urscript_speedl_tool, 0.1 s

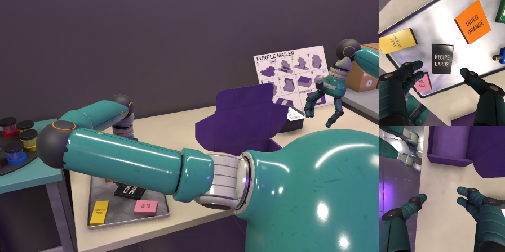R 441 518 1000, -24 97 -9, -51 -5 86, 60, tips 0 -39 145, 12 37 146, -12 38 147. L -198 632 843, 0 100 0, 27 0 96, 72, tips 0 45 145, 12 -44 146, -12 -44 146. Base. Camera 713, 0 48 88, 100 1 0

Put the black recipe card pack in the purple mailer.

speedl(in_tool([0.000, 0.000, 0.000, 0.00, 0.00, 0.00]), a=5) # right
rq_move(133) # right
set_thumb([0.000, 0.000, 0.000]) # right
set_index([0.000, 0.000, 0.000]) # right
set_middle([0.000, 0.000, 0.000]) # right
speedl(in_tool([0.004, 0.003, 0.157, 0.00, 0.00, 0.00]), a=5) # left
rq_move(110) # left
set_thumb([0.000, 0.000, 0.000]) # left
set_index([0.000, 0.000, 0.000]) # left
set_middle([0.000, 0.000, 0.000]) # left
set_base([0.000, 0.000, 0.00])
